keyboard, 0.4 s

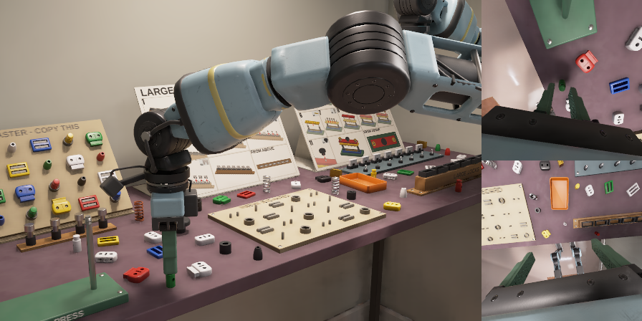R 387 142 1201, 0 100 0, 71 0 70, 110. L -113 353 759, 0 100 0, -13 0 99, 28. Base. Camera 397, 0 24 97, 100 0 0

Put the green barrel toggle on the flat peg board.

L> a2 f19
